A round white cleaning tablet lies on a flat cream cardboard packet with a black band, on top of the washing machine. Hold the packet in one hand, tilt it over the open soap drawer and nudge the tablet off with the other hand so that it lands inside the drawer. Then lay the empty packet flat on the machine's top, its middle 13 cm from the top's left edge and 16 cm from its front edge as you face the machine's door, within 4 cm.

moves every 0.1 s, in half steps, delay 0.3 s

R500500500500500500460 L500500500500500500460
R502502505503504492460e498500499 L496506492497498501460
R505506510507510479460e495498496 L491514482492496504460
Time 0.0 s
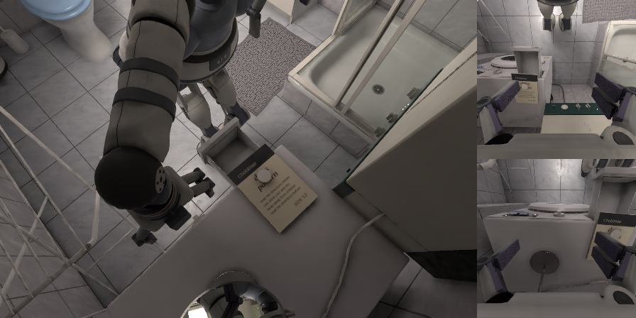C569 R469625271500600500570500572120e471569339 L517594361500600500569500572120e542566417

R507510517511516468500e493498496 L485524470487492506500e515508494
R508514520510518463500e493498496 L483528458484490509460e523516489
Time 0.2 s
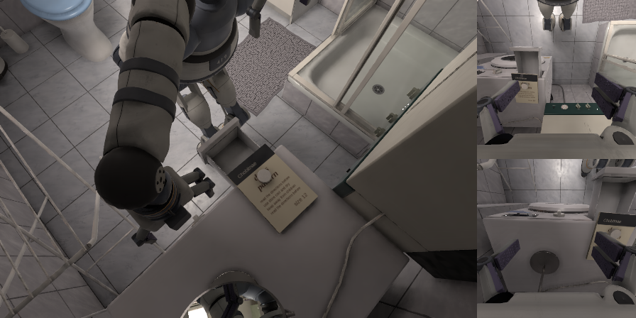C569 R470625271501600500570499571120e470569339 L516594361500600500569500572120e542566417

R509520524510518463460e496500499 L479532451481490513460e524520485
R508522526512518464462e496498499 L478532448479488512460e522520486
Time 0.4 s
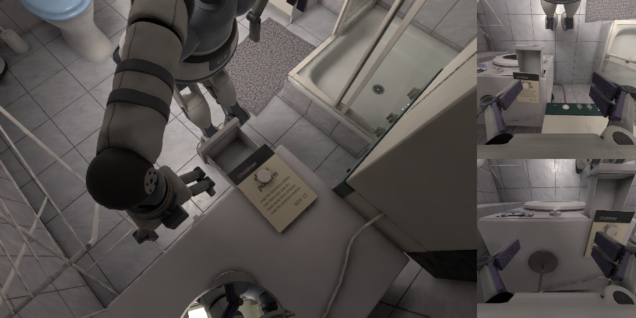C569 R470626272508600502572493569114e470569339 L516596359499600498568502573104e542566416

R509524529512518464500e496498499 L475532449479488512460e525522483
R511526531512518464500e494498498 L475532449479488512461e526526479
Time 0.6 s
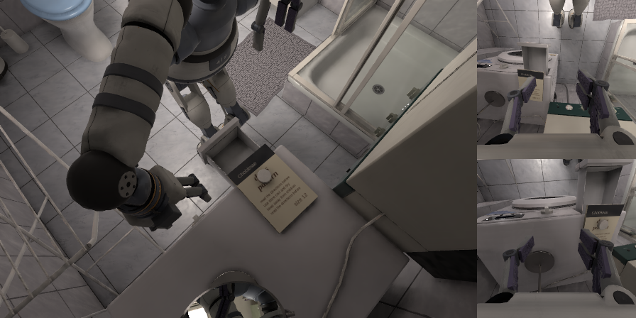C569 R471627274521598505575481564073e470568338 L514599355496600492565508575070e544568415

R512530532510518465500e494500498 L476532447478488514500e527532477
R512532532510516465500e494500494 L478534446478488514500e524530481
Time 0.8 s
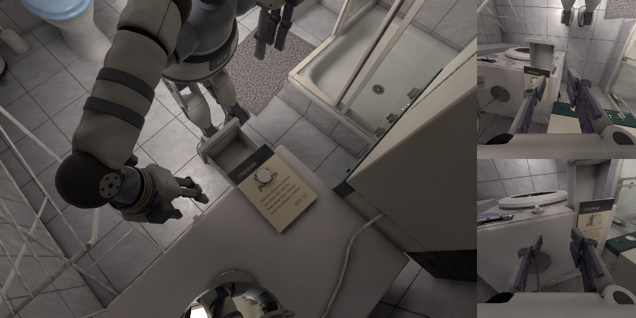C569 R472630278535593507575467557043e469568338 L511603349492598484561517577022e547570413

R510534533512516466500e496502488 L478534446479488512500e520522486
R510536533512518464500e498506480 L478534448479488512500e514516490
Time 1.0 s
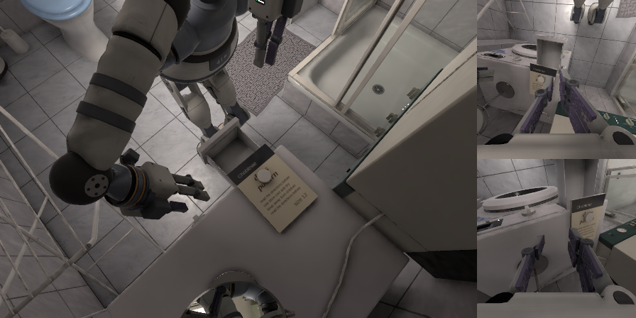C569 R473633281547588508574456551043e469568338 L509606344489597477557525578000e549573411

R511542535512518464500e502514475 L478534448479488512500e511514491
R513544536512518464500e504520470 L479536449479488512500e510516491
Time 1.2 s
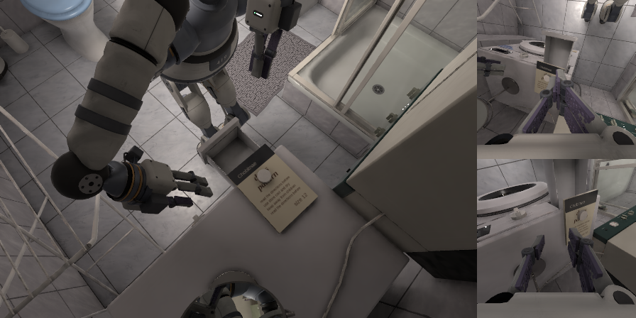C569 R474636284557582508571446545043e468568337 L507609339487595470553532578000e551576409

R513542536512516466500e503524461 L479534449479488512500
R512544534512516466500e501528454 L477532450479488512500
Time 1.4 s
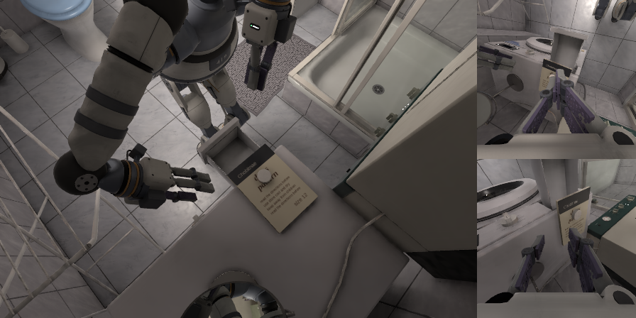C569 R475639286565576508568438540043e468568336 L505612335485593465550537578000e551576408

R510546533512516464500e489530446 L476532452479488512500
R509548530512516464500e472530440 L476534452479488512500
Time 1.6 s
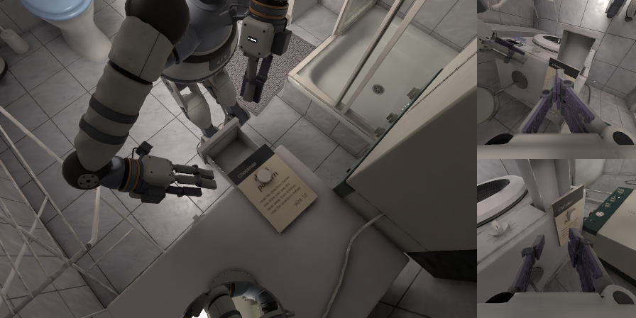C569 R476643290574567506562429533043e469570334 L503615330483590459545544578000e552578407

R509546530512518464500e457530435 L477532450477488511500
R508544532512518466500e450534430 L478530448477488511500
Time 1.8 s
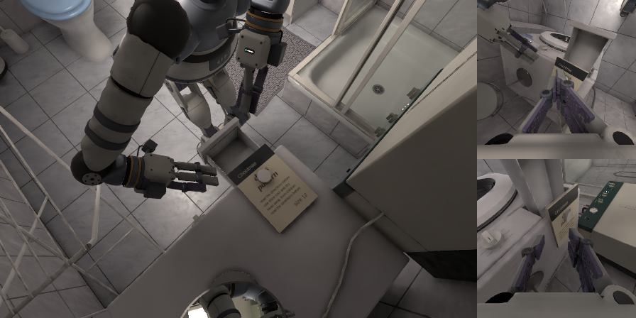C569 R477648293581558504555421528043e469572330 L501618325482586452540551576000e552579406

R506544532512518466500e434540427 L478532448479488512500
R507542530512516466500e424550426 L478534448479488512500
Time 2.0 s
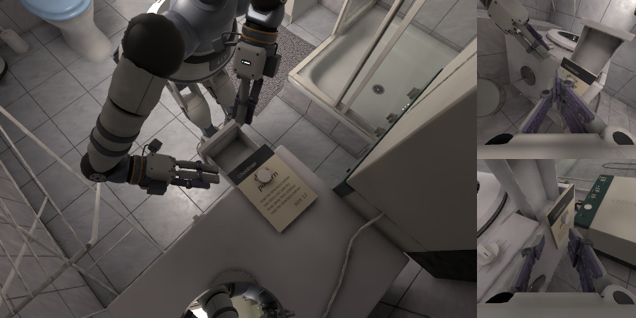C569 R478652296588547501546414522043e467575324 L499622321481582446536557574000e552580405

R508540526512516464500 L479536449479488512500
R507536523512516466500e418574432 L479532451479488512500
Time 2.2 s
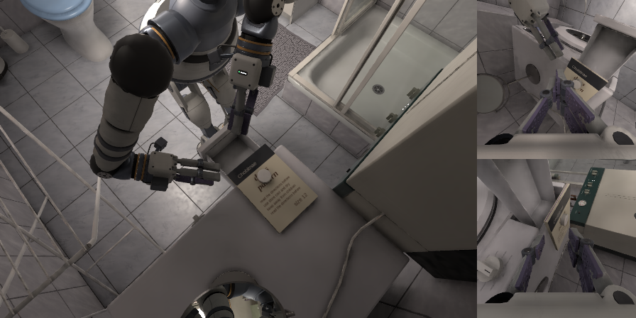C569 R479657300594534496534407514043e459580314 L496625314480576438529565571000e550580402

R506534521512516466500e404580440 L481528456482490511500
R504530518512516466500e390586452 L483524463484492509500e482510479
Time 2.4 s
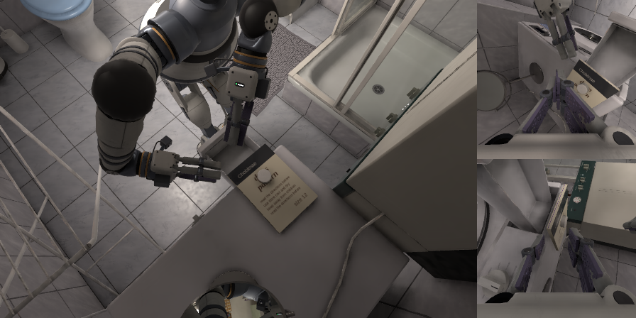C569 R480661302596526493526404510043e455583310 L495628311480573434525569568000e549581401

R502520513509514473500e411570470 L489518475487494506500e493514483
R500510506505506487500e453536488
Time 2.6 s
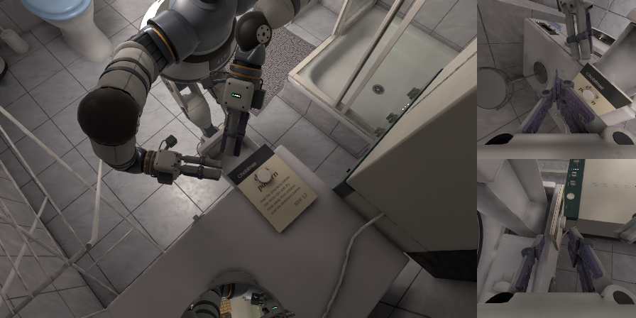C569 R481664304598514488515401505043e447590303 L493631306480568429520574565000e547581399

hold
hold
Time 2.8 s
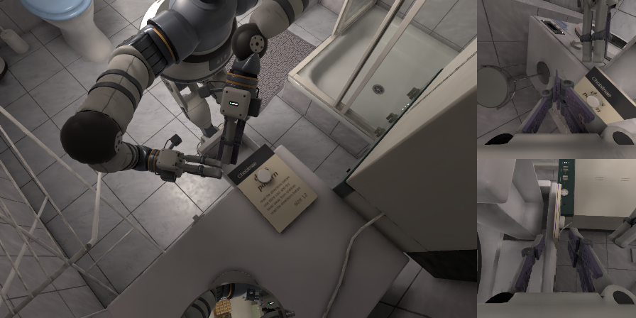C569 R481667305598503482503400501043e437599298 L491633303480564425516577561000e544581397

hold
R530500493500500500489
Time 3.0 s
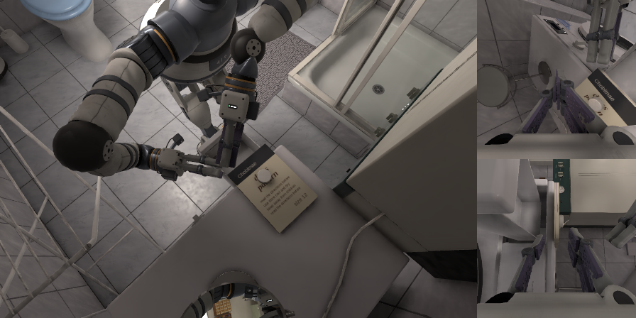C569 R481667306598500481500400500043e431603296 L491634302480562424515579560000e544582396

R557500488
R564498486 L500500500
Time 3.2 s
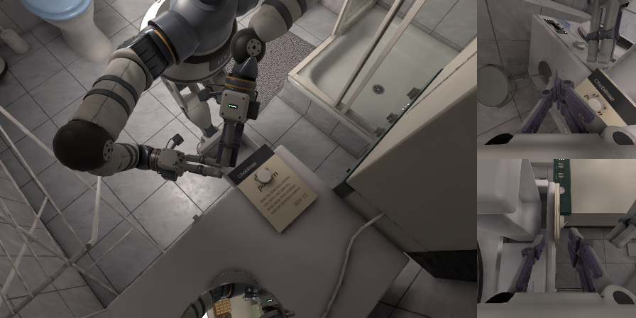C569 R481667306598500481500400500043e431603296 L491634302480562424515579560000e545583396

R548498489
R530498493 L498500499
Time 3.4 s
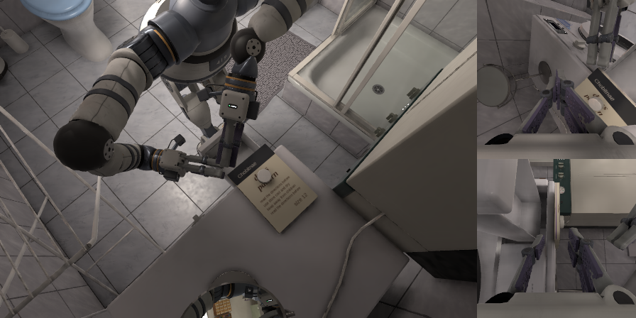C569 R486667305598500481500400500043e432603296 L491634302480562424515579560000e545583396

R518500498
R509502499
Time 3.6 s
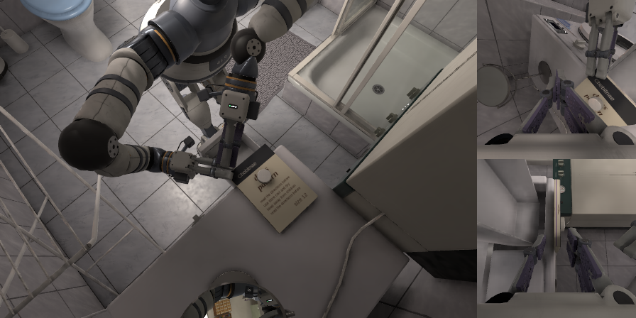C569 R491667304598500481500400500032e433603296 L491634302480562424515579560000e544583396

hold
hold
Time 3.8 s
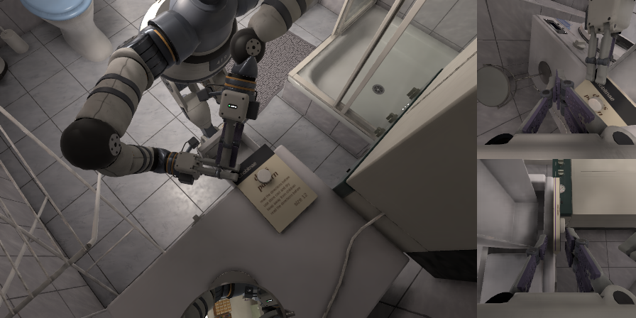C569 R493667303598500481500400500032e435602296 L491634302480562424515579560000e544582396

R500500500500500500468
hold
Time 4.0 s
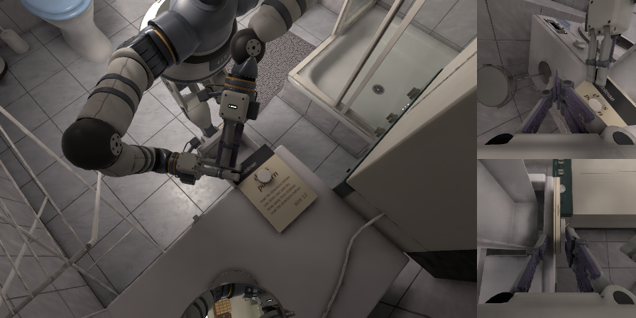C569 R494667303598500481500400500032e435602296 L491634302480562424515579560000e544583396

hold
hold
hold
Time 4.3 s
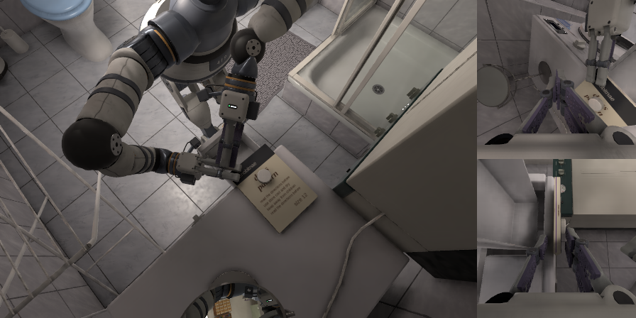C569 R494667303598500481500400500032e435602296 L491634302480562424515579560000e544583396

hold
hold
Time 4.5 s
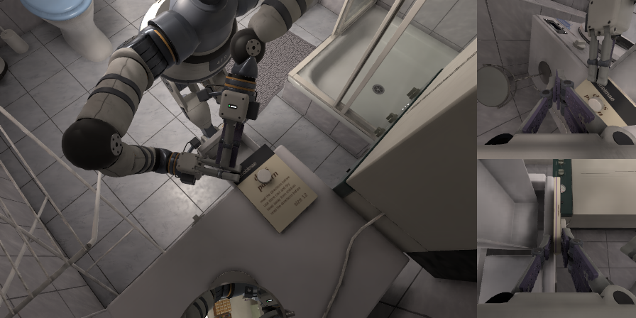C569 R494667303598500481500400500011e435602296 L491634302480562424515579560000e544583396

hold
R492492497
R482482496499498502500
R460472493500492500500
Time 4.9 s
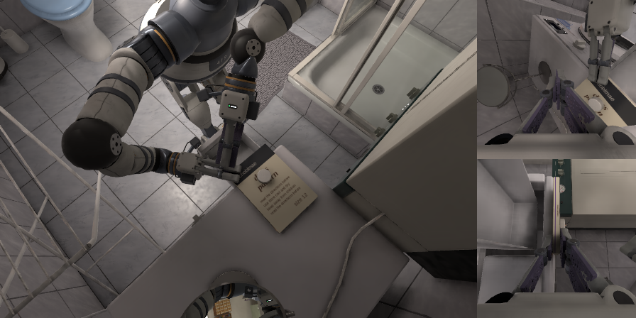C569 R494667303598500481500400500011e435602296 L491634302480562424515579560000e544583396

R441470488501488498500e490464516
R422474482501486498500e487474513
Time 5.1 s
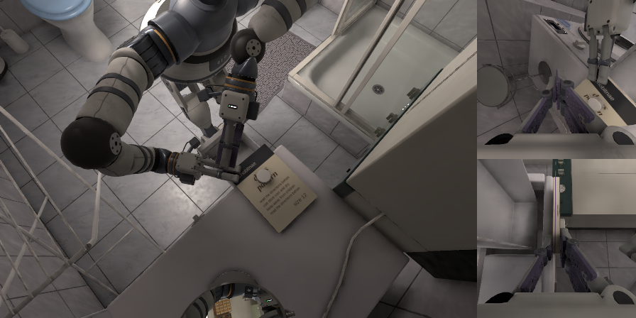C569 R492666303598501481501400500011e435600297 L491634302480562424515579560000e544583396

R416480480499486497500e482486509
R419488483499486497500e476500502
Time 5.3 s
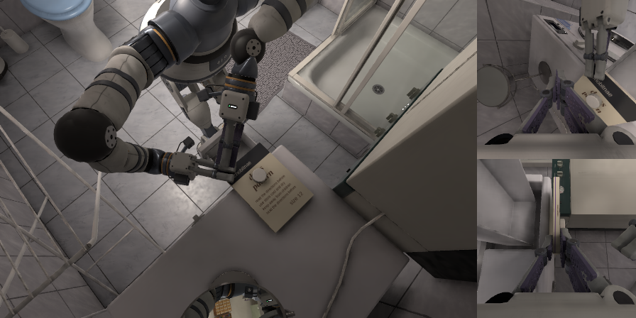C569 R489664302599501484501400500012e434598298 L491634302480562424515579560000e544583396

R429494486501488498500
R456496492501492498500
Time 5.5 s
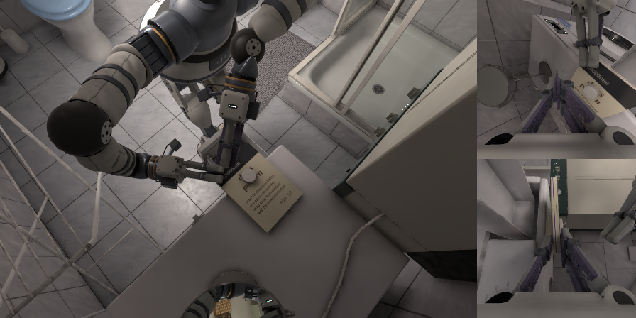C569 R481661301599501489501400500014e434594300 L491634302480562424515579560000e544582396

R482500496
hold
